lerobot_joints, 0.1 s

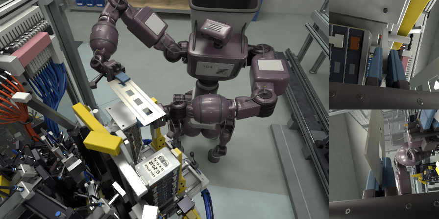R joints 50 135 -47 117 54 55 -33, 571 -393 1224, 57 82 0, 0 -1 -100, 2. L joints 114 20 -81 83 -11 -28 14, 681 -316 1108, 50 -87 0, 0 0 100, 10. Torso joints 149. Camera 1207 -139 1747, -68 -10 -72, -14 99 0
{"right_j1.pos": 49.8, "right_j2.pos": 134.7, "right_j3.pos": -47.0, "right_j4.pos": 116.7, "right_j5.pos": 53.7, "right_j6.pos": 54.7, "right_j7.pos": -33.3, "right_grip.pos": 2, "left_j1.pos": 113.6, "left_j2.pos": 19.7, "left_j3.pos": -81.2, "left_j4.pos": 83.4, "left_j5.pos": -10.9, "left_j6.pos": -28.3, "left_j7.pos": 14.3, "left_grip.pos": 10, "t1.pos": 149.1}

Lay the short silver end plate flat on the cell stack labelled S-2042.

{"right_j1.pos": 49.7, "right_j2.pos": 134.3, "right_j3.pos": -46.9, "right_j4.pos": 116.7, "right_j5.pos": 53.7, "right_j6.pos": 54.4, "right_j7.pos": -33.4, "right_grip.pos": 0, "left_j1.pos": 114.7, "left_j2.pos": 23.9, "left_j3.pos": -80.4, "left_j4.pos": 85.4, "left_j5.pos": -8.7, "left_j6.pos": -26.2, "left_j7.pos": 14.1, "left_grip.pos": 0, "t1.pos": 149.5}
